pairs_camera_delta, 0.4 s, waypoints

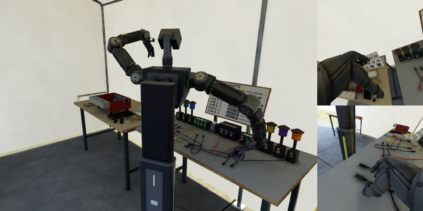R 490 349 1349, -34 94 -11, -74 -19 64, 15, tips 14 20 91, 14 59 91, 5 37 63, -8 34 56, -18 33 50. L -65 -420 1809, 0 96 28, -38 26 -89, 81, tips 13 10 103, 18 -89 104, 3 -90 105, -11 -90 102, -24 -88 86. Base. Camera 1570, 0 -96 -28

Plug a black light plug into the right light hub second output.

R: position x=-25 y=+21 z=-7 rotation rx=+0.0 ry=+2.7 rz=+0.8 grip=-1 thumb thumb_x=+0 thumb_y=+0 thumb_z=+0 index index_x=+0 index_y=+0 index_z=+0 middle middle_x=+0 middle_y=+0 middle_z=+0 ring ring_x=+0 ring_y=+0 ring_z=-1 little little_x=+0 little_y=+0 little_z=-1 | L: position x=-1 y=+0 z=-1 rotation rx=+0.1 ry=+0.0 rz=-0.1 | base forward=+0 left=+0 turn_left=+0.0
